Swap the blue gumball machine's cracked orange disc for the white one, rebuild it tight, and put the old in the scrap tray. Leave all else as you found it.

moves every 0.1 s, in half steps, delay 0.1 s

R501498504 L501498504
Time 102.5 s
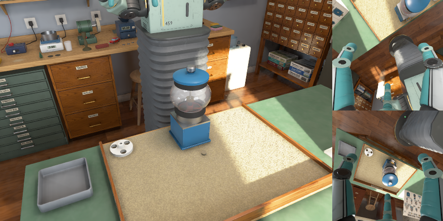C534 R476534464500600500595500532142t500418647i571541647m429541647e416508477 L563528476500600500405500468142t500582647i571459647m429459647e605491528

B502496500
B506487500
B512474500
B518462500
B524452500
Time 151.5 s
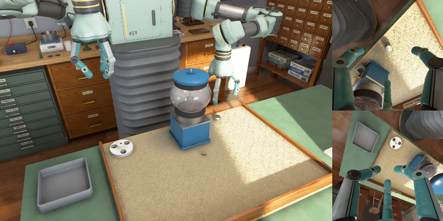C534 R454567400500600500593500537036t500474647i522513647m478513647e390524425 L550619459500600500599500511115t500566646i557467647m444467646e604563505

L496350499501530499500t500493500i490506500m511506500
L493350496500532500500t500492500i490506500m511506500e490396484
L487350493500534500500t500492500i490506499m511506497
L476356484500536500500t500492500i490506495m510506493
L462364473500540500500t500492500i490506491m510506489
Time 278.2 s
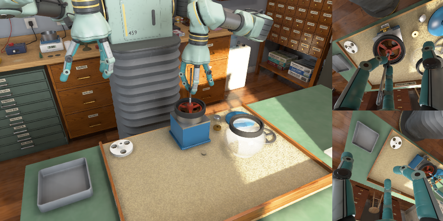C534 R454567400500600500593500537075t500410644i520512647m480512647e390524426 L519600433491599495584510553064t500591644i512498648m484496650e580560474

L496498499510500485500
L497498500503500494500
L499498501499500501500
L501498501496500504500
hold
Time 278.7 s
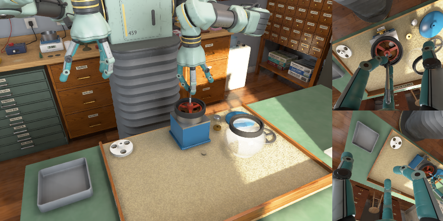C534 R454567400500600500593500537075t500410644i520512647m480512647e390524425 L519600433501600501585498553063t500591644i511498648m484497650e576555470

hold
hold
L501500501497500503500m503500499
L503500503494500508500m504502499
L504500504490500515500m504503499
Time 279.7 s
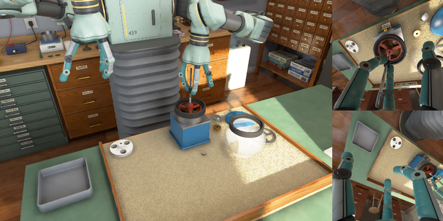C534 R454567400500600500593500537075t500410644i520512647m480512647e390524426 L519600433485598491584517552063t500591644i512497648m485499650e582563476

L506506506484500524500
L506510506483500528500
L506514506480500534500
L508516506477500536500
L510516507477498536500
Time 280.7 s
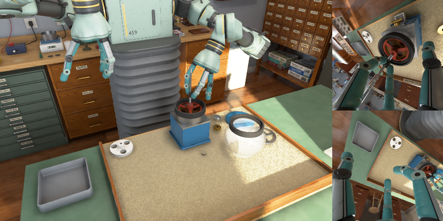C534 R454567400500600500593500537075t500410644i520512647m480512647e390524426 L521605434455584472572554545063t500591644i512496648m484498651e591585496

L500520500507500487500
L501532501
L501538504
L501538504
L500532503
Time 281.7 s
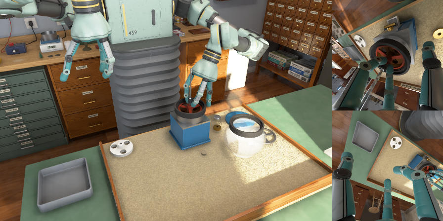C534 R454567400500600500593500537075t500410644i520512647m480512647e390524425 L521614434460588475575547546062t500591644i511496648m486498650e590587495

Li504498500m496498500
hold
Li504498500m496498500
L499500501i504498500m496498500
Li504498500m495497501
Li504498500
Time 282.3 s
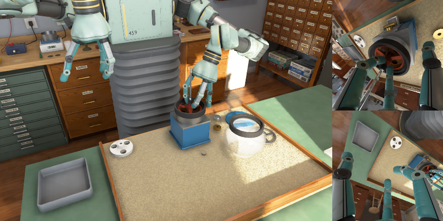C534 R454568399500600500593500537075t500410644i520512647m480512647e390524425 L521614434460588475575547547067t500591644i515494648m482496650e590587496

Li504498500m497497501
Li503497499m498495499
Li503496499m498494499
Li503496499m498495499
Li503496500m497496499
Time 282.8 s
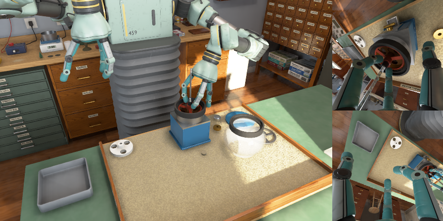C534 R454567400500600500593500537075t500410644i520512647m480512647e390524426 L521614434460588475575547547075t500591644i520491647m478491650e590587496

Lm497496499
hold
Lm500499499
Lm502501498
L499504501
L499510501
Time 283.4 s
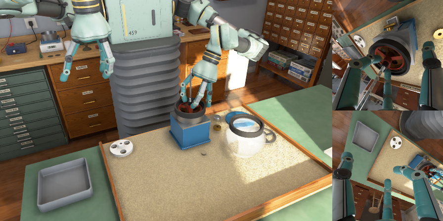C534 R454567400500600500593500537075t500410644i520512647m480512647e390524426 L521614434460588475575547547081t500591644i522487647m476486648e590587495

L499516501
L501516501
L501512501
hold
hold
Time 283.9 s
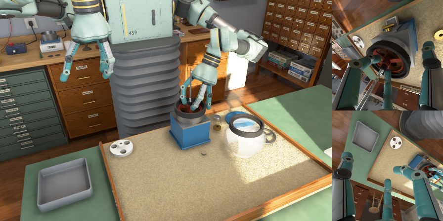C534 R454567400500600500593500537075t500410644i520512647m480512647e390524426 L521617434460588475575547547080t500591644i522487647m477487647e590589496

hold
hold
Li495503501m506503500
Lm505503501
hold
Li495503501m505503501
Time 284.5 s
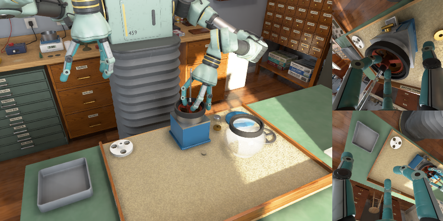C534 R454567400500600500593500537075t500410644i520512647m480512647e390524426 L521617434460588475575547547075t500591644i520488648m480489647e590589496

Li496503501m506503500
Li496503501m507504499
Li494504499m508504498
Li493504498m508504497
hold
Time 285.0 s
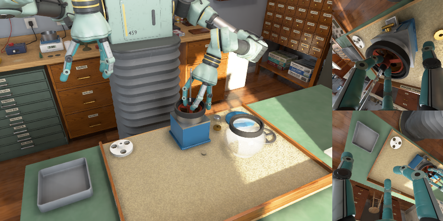C534 R454567400500600500593500537075t500410644i520512647m480512647e390524425 L521617434460588475575547547070t500591644i518490650m484491649e590589496

Lm507502498
hold
hold
L499494504
L499482504
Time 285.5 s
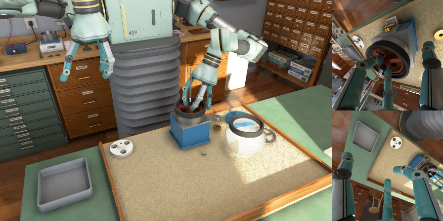C534 R454567400500600500593500537075t500410644i520512647m480512647e390524425 L521617434460588475575547547069t500591644i517491650m485492649e590589496

L497464503
L499446501
L500428503i494501498
L500420503
L500424503501500499500
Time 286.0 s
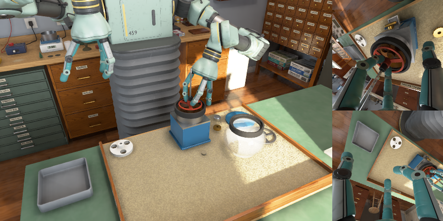C534 R454567400500600500593500537075t500410644i520512647m480512647e390524426 L521611434460588475575547547068t500591644i517493650m485493649e590585494

L499438501503500497500
L497458500506500492500i494500498
L496476499510500485500
L493488498515500478500
L493492498516500473500
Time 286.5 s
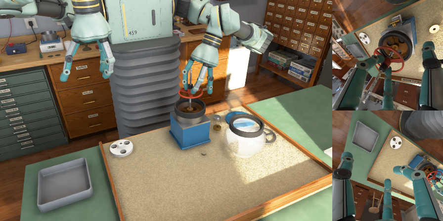C534 R454567400500600500593500537075t500410644i520512647m480512647e390524426 L520600434463590477576543548068t500591644i517493650m485493649e590577489

L492494497517500472500
L493494498519500471500
L492496497519500471500
L492496497519500468500
L490498496520500466500
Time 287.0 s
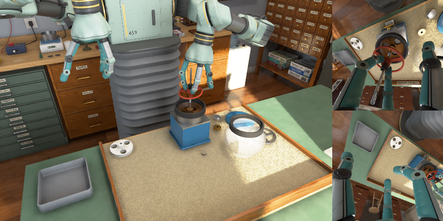C534 R454567400500600500593500537075t500410644i520512647m480512647e390524426 L520600433480597488582523552068t500591644i517493649m485493649e584566479

L490498496520500466500
L492498497517500472500
L493498498512500480500
L496498501504500490500
L500498503500500500500
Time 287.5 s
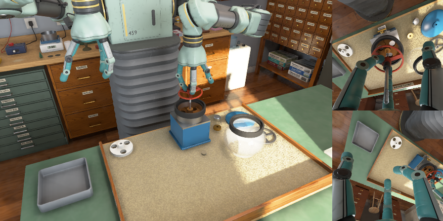C534 R454567399500600500593500537075t500410644i520512647m480512647e390524426 L519600432500600500585500553068t500591644i517493649m485494649e576555470

hold
L500496503497500506500
hold
L500498503499500501500
L500498503
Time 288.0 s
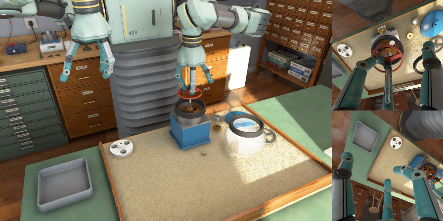C534 R454567400500600500593500537075t500410644i520512647m480512647e390524426 L519600432500600500585500553068t500591644i517493649m485494649e576555470

hold
Li496502499
Li495503499
hold
L501498504i495503498m504502498
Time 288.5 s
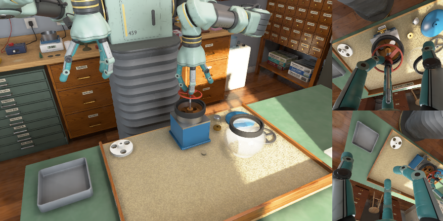C534 R454567399500600500593500537075t500410644i520512647m480512647e390524426 L518600432500600500585500553066t500591644i515493649m487493648e576555470

hold
Li494503498
hold
hold
Lt500501499
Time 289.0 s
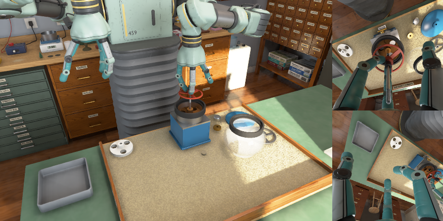C534 R454568399500600500593500537075t500410644i520512647m480512647e390524426 L518600432500600500585500553065t500591644i514494649m487493648e576555470

Lt500486506
Lt500482508
Lt500481507
Lt500481505
Lt500484503
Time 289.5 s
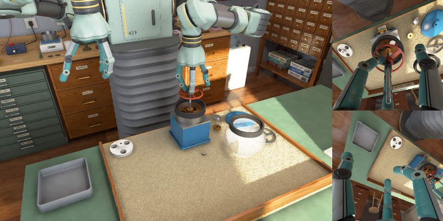C534 R454567399500600500593500537075t500410644i520512647m480512647e390524426 L518600432500600500585500553054t500574651i514494650m487493648e576555470

Lt500485502
Lt500488501
hold
hold
L504500504497500503500
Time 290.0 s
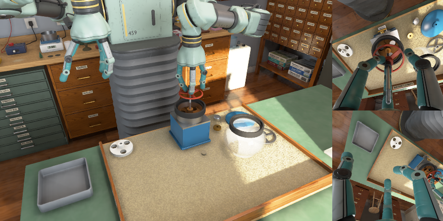C534 R454568399500600500593500537075t500410644i520512647m480512647e390524426 L518600432500600500585500553039t500552654i514494650m487493648e576555470

L504500504496500507500
L506502506493500510500
L504502504493500513500
L504504504491500514500
L504504504491500514500
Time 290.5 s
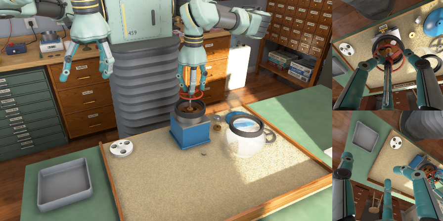C534 R454567399500600500593500537075t500410644i520512647m480512647e390524426 L519600432496600497585505553039t500551654i514494650m487493648e578558472

L504504504491500514500
L504504504493500513500
L504502504494500508500
hold
hold
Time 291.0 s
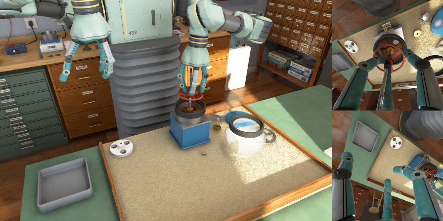C534 R454567400500600500593500537075t500410644i520512647m480512647e390524426 L519601432487599492584515552039t500551654i514494650m487493648e582563475

hold
Lt500507497
Lt500506497
Lt500506497
Lt500506497
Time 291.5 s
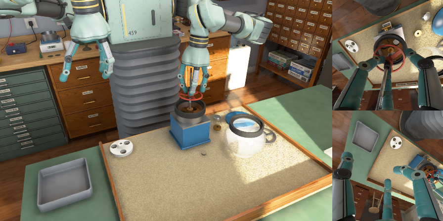C534 R454568399500600500593500537075t500410644i520512647m480512647e390524426 L519601432487599492584516552042t500556652i514493650m487492648e582564476

Lt500505497
Lt500504497
Lt500499498
hold
hold
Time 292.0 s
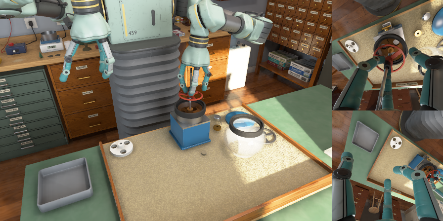C534 R454567399500600500593500537075t500410644i520512647m480512647e390524426 L519601432487599492584516552045t500560648i514493650m487492648e582564476

hold
L501498504503500497500
L501498504504500493500
L500498503509500486500
L499498501512500480500
L497498500515500478500
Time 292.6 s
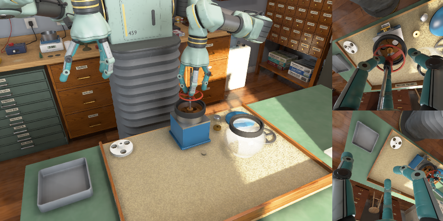C534 R454567399500600500593500537075t500410644i520512647m480512647e390524426 L519601433490599494584511553044t500559647i514493650m486492648e581562475

L497496500515500478500
L497496500515500478500
L499496501513500476500
L499496501512500480500
L499496501509500483500
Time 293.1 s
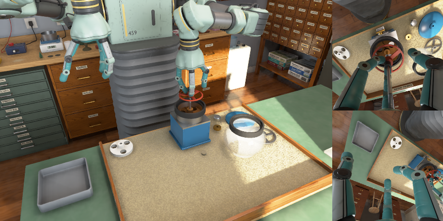C534 R454568399500600500593500537075t500410644i520512647m480512647e390524426 L518601432506600504585493553044t500559647i514494650m486492648e574554468

hold
L501498504503500494500
hold
hold
hold
Lt500481500
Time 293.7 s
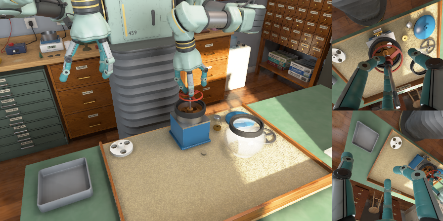C534 R454567399500600500593500537075t500410644i520512647m480512647e390524426 L518601432512599507584486553044t500559647i514493650m486492648e570551466

Lt500482500
Lt500483500
Lt500486499
Lt500487499
Lt500488499
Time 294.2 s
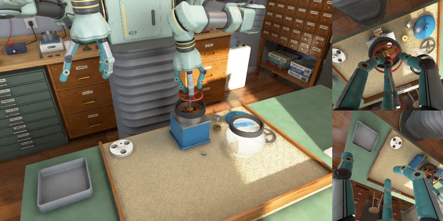C534 R454568399500600500593500537075t500410644i520512647m480512647e390524426 L518601432512599507584486553029t500536647i514493650m486492648e570551466

hold
hold
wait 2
L503498503499500504500
L504496504494500508500
L503496506490500515500
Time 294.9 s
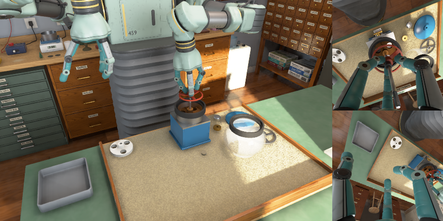C534 R454568399500600500593500537075t500410644i520512647m480512647e390524426 L518601432511599507584487553022t500526647i514494650m486493648e570551466

L504496507487500521500
L506498506484500524500
L507498507484500524500
L506498506487500521500
L506498506488500517500
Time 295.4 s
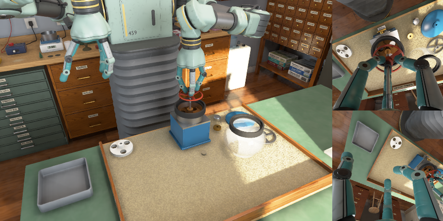C534 R454567399500600500593500537075t500410644i520512647m480512647e390524426 L518601432499600499585501553022t500526647i514494650m486493648e577557470

L504498504493500513500
hold
hold
hold
hold
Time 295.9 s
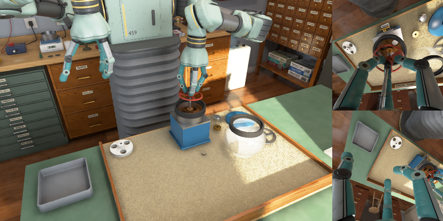C534 R454567399500600500593500537075t500410644i520512647m480512647e390524426 L519601433491599494584511553022t500526647i514494650m486492648e580561474

Lt500492500i493502497m504502498
Lt500488500
Lt500488500
Lt500499499i489505495m508504496
Lt500495496i482510490m517510491
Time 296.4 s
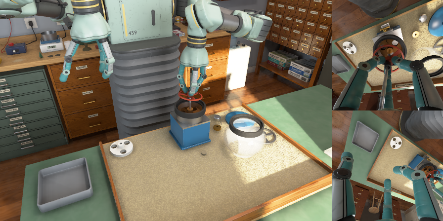C534 R454567400500600500593500537075t500410644i520512647m480512647e390524426 L519601433491599494584511553018t500519648i513493650m486492649e580561474

Lt500490493i475514484m523514486
Lt500488493i474514483m524514485
Lm523513485
Lm523512485
hold
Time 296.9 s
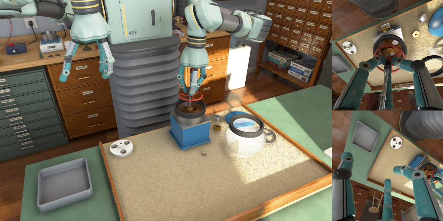C534 R454568399500600500593500537075t500410644i520512647m480512647e390524426 L519601433491599494584511553015t500518645i513495649m487493648e580561474

Li474512483
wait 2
L500490503501500499500
L499482501501500496500t500489495i473511483m523513485
L499468501
L500454503
